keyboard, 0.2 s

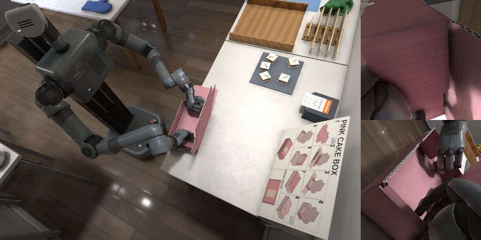R -131 920 323, 27 95 -16, 38 5 92, 36, tips 17 21 124, 26 76 124, 6 72 125, -14 68 121. L -22 930 515, 83 48 -28, 31 2 95, 0, tips 15 -33 107, 24 -47 107, 6 -47 66, -13 -42 57. Base. Camera 1768, -15 89 44, 99 17 0

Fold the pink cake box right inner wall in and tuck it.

R> f4 s2 k3 j1 x2
